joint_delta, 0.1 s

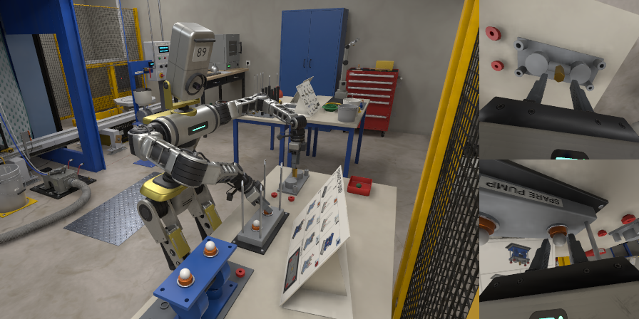R joints 90 19 -117 118 -148 53 -96, 402 49 67, 48 43 -76, -67 74 0, 36. L joints 109 85 -118 111 -92 81 -147, 359 410 109, 0 0 -100, -12 99 0, 45. Torso joints 383. Base. Camera 877 -859 696, -51 77 -39, 83 55 -1

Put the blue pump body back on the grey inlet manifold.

R509502504506511502498500 B500500500
